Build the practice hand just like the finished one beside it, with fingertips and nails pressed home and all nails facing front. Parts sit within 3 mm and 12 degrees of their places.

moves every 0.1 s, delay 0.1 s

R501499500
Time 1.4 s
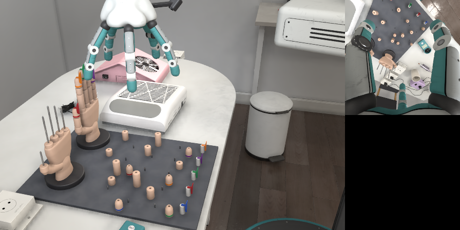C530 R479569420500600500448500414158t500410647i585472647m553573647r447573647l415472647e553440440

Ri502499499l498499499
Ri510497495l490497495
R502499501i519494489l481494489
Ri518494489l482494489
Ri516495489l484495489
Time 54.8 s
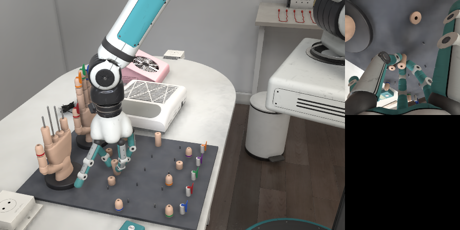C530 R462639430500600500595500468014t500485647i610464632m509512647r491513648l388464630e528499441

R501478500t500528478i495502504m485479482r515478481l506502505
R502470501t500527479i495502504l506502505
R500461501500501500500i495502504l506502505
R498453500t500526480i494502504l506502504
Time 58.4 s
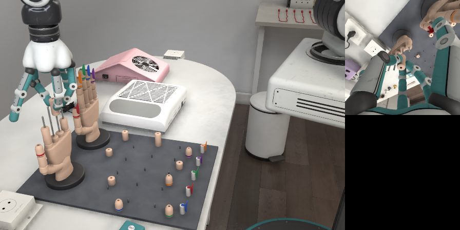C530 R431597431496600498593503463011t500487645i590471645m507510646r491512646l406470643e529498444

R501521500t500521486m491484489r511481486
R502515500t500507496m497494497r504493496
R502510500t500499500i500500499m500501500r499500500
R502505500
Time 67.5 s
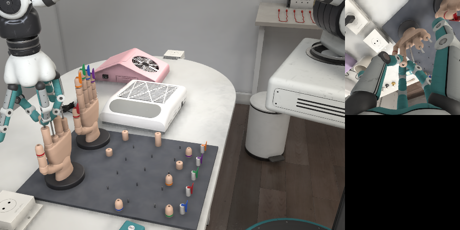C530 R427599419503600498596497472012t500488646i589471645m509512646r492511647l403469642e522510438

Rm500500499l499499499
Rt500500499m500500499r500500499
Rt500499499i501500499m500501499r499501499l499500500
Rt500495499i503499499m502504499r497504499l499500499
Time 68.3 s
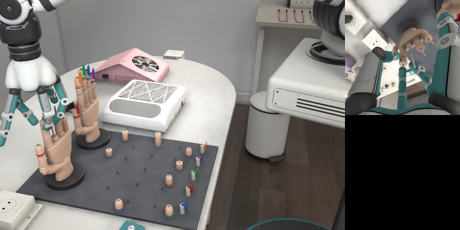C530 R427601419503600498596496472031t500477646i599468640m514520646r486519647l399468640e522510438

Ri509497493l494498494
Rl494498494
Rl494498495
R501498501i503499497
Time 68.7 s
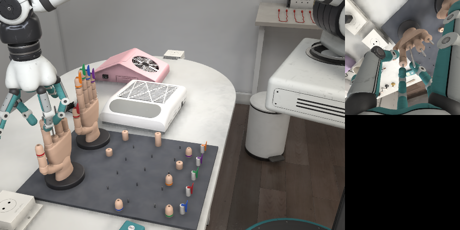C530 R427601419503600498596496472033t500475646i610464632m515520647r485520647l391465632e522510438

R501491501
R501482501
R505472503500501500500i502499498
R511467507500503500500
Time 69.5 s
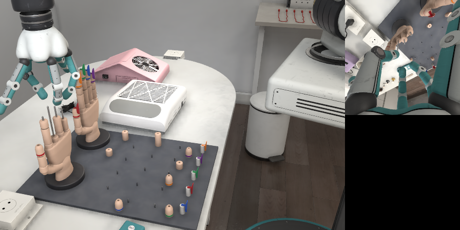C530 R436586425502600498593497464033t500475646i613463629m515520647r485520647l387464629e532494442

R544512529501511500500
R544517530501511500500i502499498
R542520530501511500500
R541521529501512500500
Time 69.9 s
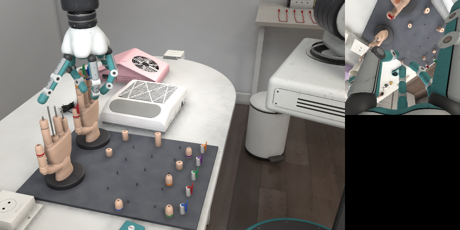C530 R455591438500600499586499449033t500475646i611464631m515520647r485520647l387464629e545481448

R539524528501512500500
R538526527500511500500
R536530526500511500500
R535533527501511500500
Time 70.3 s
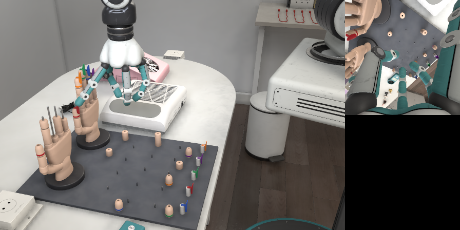C530 R472602450500600499575500434033t500475646i613463629m515520647r485520647l387464629e552476452

R532536525501511499500
R529537521500511500500
R521535515500508500500
R513531509500505500500
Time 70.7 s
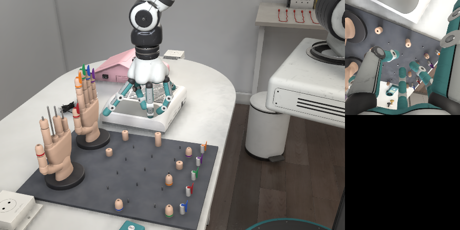C530 R486618460500600500563500422033t500475646i613463629m515520647r485520647l387464629e551477456

R507524504
R504515502
R502507501
hold
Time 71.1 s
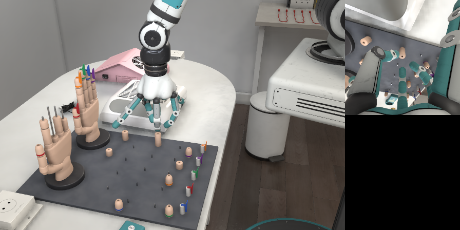C530 R489629463500600499559499420033t500475646i613463629m515520647r485520647l387464629e545481458

hold
hold
R500505499
R500511498
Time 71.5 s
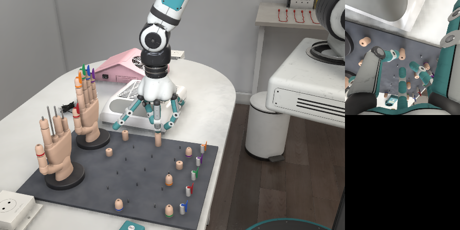C530 R489630463500600500560500420033t500475646i613463629m515520647r485520647l387464629e544482458

R500517498
R500518499t500501500m499499500r502498500
R501515499t500505500m497496500r503495500
R501509500r504495499
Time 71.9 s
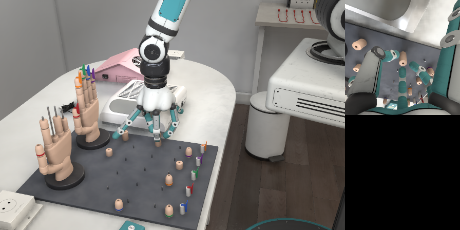C530 R488638462500600500560499420032t500476646i613463629m514519647r486519647l387464629e539486458

R501504500t500505500m497496500r504495499
Rt500505500m497496500r503495500
Rt500505500m497496500r503496500
Rt500505500m497496500r503496500
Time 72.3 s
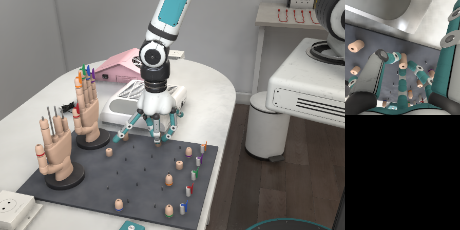C530 R488640462500600500560500420019t500483647i613463629m511515647r490513647l387464629e537488458

Rt500505500m497495500r504495500
R501496501t500508495i499501501m495493495r505493495l501500501
R501490501t500519487i496501504m489485488r511485488l504501503
R500481500t500528478i493502506m484478480r516478480l506502506
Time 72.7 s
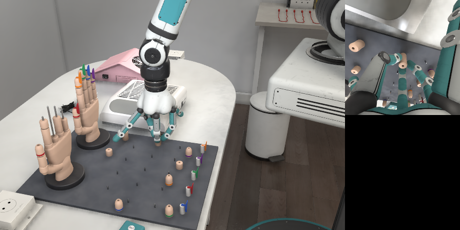C530 R488639462500600500560500420013t500485647i612464630m509512647r492511647l388464630e538487458

R498470499500499500500t500528478l506502505
R494462495500496500500i494502505l506502505
R486458489500492500500i494502505m486478482l506502505
R478457483500489500500t500526480i494502505l506502505
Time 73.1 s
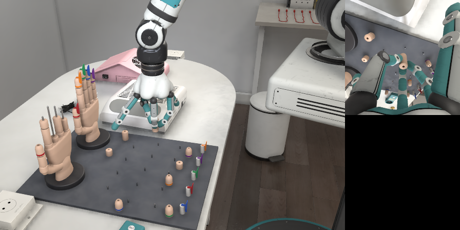C530 R486625460500600500563500422011t500487645i605466636m508513646r493510646l395466636e545481457

R472458481500489500500i494502504r514479482l506502504
R470460480500489500500i497501502m486477482l503501502
R469462480500489500500
R468464480500489500500i497501502l503501502
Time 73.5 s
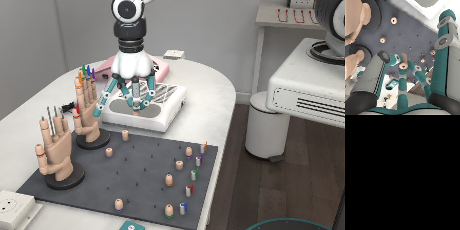C530 R473607452500600500575500434011t500487645i599467640m508512646r493510646l401468640e550477453

R467465480500488500500
R465466479499488500500
R464467477499489500500
R463469476500489500500
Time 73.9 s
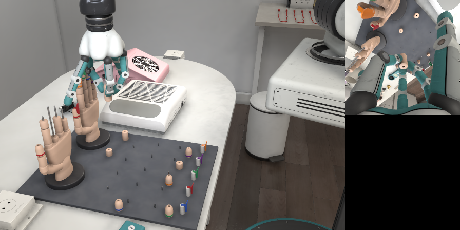C530 R457592443500600500586500449011t500487645i597468642m508512646r493510646l404469642e547479450

R463471476500489500500
R463476476500489500500m487476481r513479482
R463481476499489501500
R467487477499491501500
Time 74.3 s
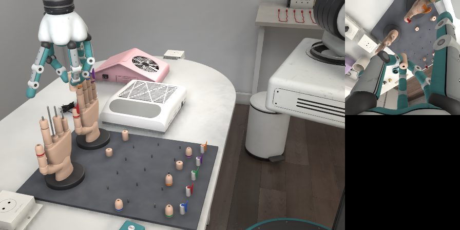C530 R440581432501600500593499464010t500487645i596468642m508512646r493510645l404469642e538487446

R474497481500495501500
R482505486500497500500
R491509493
R498509499
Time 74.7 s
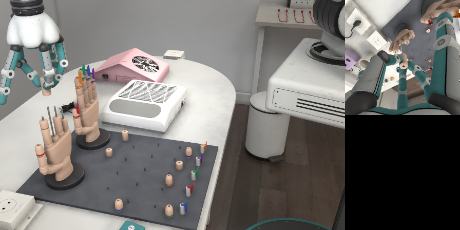C530 R429581425501600500596499471010t500487645i596468642m508512646r494510645l404469642e529499442

hold
hold
R501499500500500501500
R501499500
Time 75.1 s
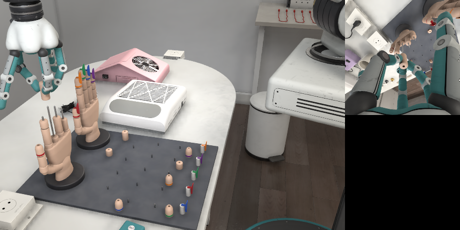C530 R429583425501600500596499471010t500487645i596468642m508512646r494510645l404469642e528500441

Rm488476481r512479483
hold
hold
R502501500
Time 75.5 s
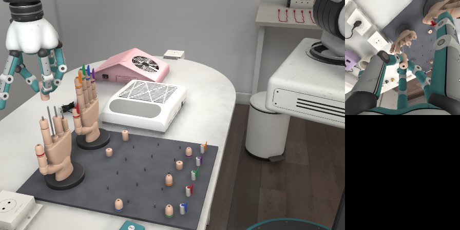C530 R429583425500600500596500471010t500487645i596468642m508512646r494510645l404469642e528500441

R503505499
R503507499
R502507500
R502507501
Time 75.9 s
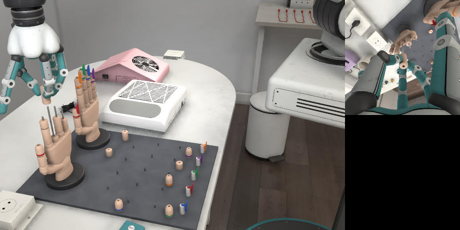C530 R429585424500600500596500471010t500487645i596468642m508512646r494510645l404469642e528500441

R502506501
R501504501
R501501500
Rm488475481r511479484
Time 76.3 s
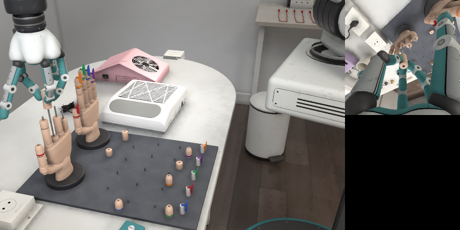C530 R429588424500600500596500471010t500487645i596468642m508512646r494510645l404469642e527501441

hold
hold
hold
R502505500501500500500
R502513499503500499500
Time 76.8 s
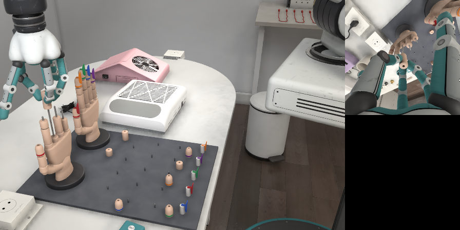C530 R429588424500600500596500471010t500486645i596468642m509512646r494510645l404469642e527501441

R502518499503500499500
R501520500502500500500
R501520501
R501520500
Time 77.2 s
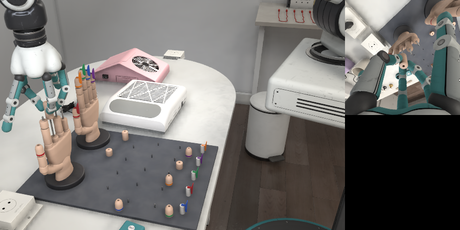C530 R429596424501600504596500471010t500486645i596468642m509512646r494510645l404469642e525504440

R502519500
R502517500t500521486m490481487r508484489
R502512500t500508496m497493496r503494497
R502509501t500499500m500501500r500501500
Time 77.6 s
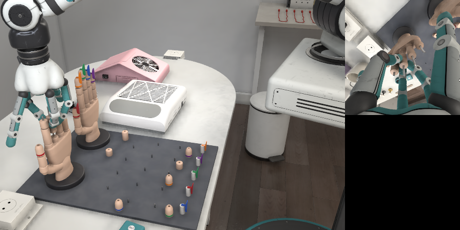C530 R429605424501600504596500471010t500486645i596468642m509512646r494510645l404469642e523508439

R501504501
Rt500500499m500500499r499500499
Rt500500499m501500499r499500499
Rt500498500m502502500r498502500
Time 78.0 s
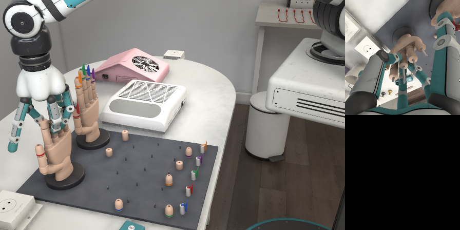C530 R429607424501600504596500471014t500484646i596468642m509514646r493511646l404469642e523509439

Rt500493500i505498496m505505500r494507500l495498496
Rt500490501i509497493m506507501r493509501l491497494
Rt500494501i510497493m503505501r495506501l487496490
Ri511497491
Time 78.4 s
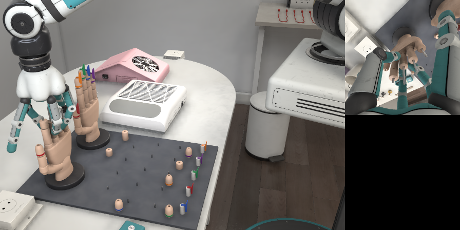C530 R429608424501600504596500471027t500478646i600467639m513518646r488516645l400467640e523509439

Ri508498493l493498494
Rl493498493
Rm500499500
Ri506498494l496499496
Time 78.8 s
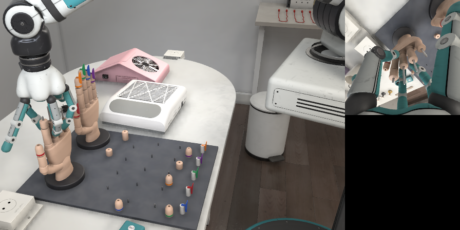C530 R429607424501600504596500471033t500475647i608465634m514520647r486519646l391465633e523509439

R502495500i507498494l498499498
R502486500
R501474500i504499496
R501462500i502499498l496499496
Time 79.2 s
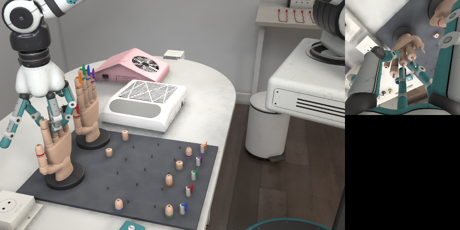C530 R429604424501600504596500471032t500475647i612464630m514520647r486519646l391465632e524507439

R504457504500503500500
R511462511499509500500
R517471518498515500500
R522480523498517501500
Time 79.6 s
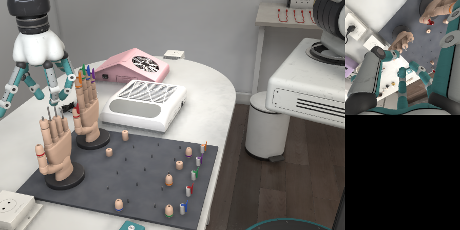C530 R432587427501600502593500462032t500475647i613463629m514519647r486519646l390465632e528500441

R525488526498518501500
R526495526499518500500
R526500526499518500500
R525505526500518500500
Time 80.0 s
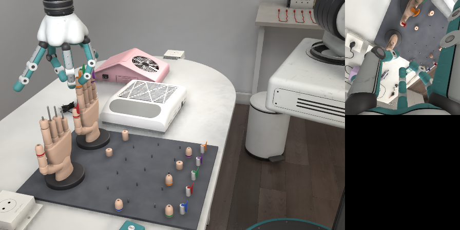C530 R442583438500600500579500439032t500475647i613463629m514519647r486519646l390465632e537488447

R524509526500518500500
R522515524500518499500
R518522520500516499500
R513532514500512500500
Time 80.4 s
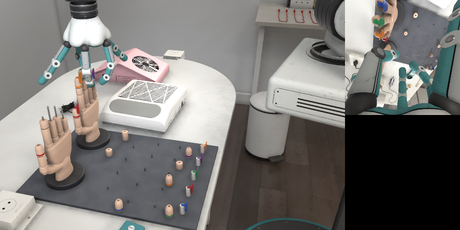C530 R452589448500600499559499419032t500475647i613463629m514519647r486519646l390465632e544482451

R508541509501508500500
R505548504
R502551501
R501551500
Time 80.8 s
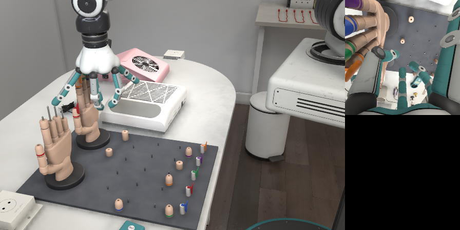C530 R455609451501600500551500414032t500475647i613463629m514519647r486519646l390465632e539486452

R501547499
R502540499
R502530500
R502519500
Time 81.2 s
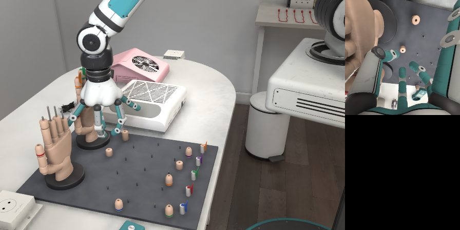C530 R455628451501600500551500414032t500475647i613463629m514519647r486519646l390465632e530495452

R502510500
hold
R501500501
hold
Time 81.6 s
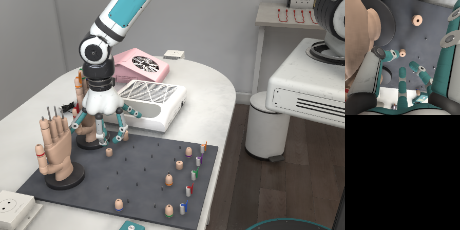C530 R455633451500600500551500414032t500475647i613463629m514519647r486519646l390465632e528499452

hold
R501505500
R501512500
R501517500
R500519500t500502500m499498500r500499501l497499497
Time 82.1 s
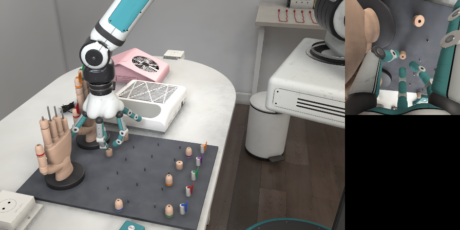C530 R455637451500600500551500414032t500475647i613463629m514519647r486519646l390465632e527500452

R501515500t500505500m497496500r502497501
R501509500t500505500m497496500r503496500
R501504501t500505500m496495500r504495500
Rt500505500m496495500r504495500
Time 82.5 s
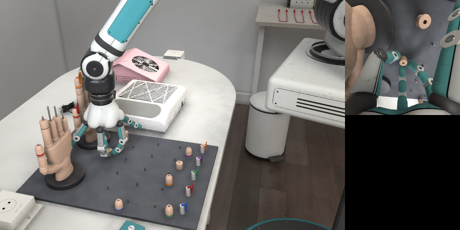C530 R454643451500600500551500414024t500480647i613463629m512516647r488516647l390465632e524505452

R502499500t500505500m496495500r504495500
Rt500505500m496495500r504495500
R501497500t500502500m496495499
R501490500t500511493i498501501m493491493r507491493l498499498
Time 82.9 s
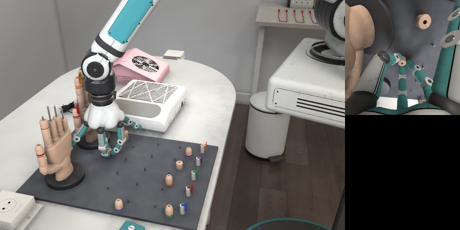C530 R455643451500600500551500414015t500484648i613463629m509512648r491512648l390465632e524505452

R501480500t500523484i496501504m487483485r513483485l501500501
R502467500t500531476i493502506m483477479r517477479l504501503
R502457500t500529478i493502506m484478480r517478480l506502505
R501449500i493502505l506502505
